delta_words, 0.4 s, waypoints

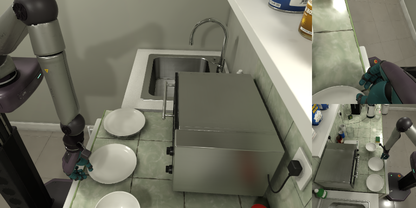R -261 773 558, 38 88 27, -72 47 -52, 18, tips 15 31 124, 21 63 125, 4 63 125, -12 64 122, -28 66 109. Camera 820, 0 62 78, 100 0 0

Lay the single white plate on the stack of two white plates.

R right 16 down 25 away 11 open 1t500499500i500500500m500500500r500500500l500500500
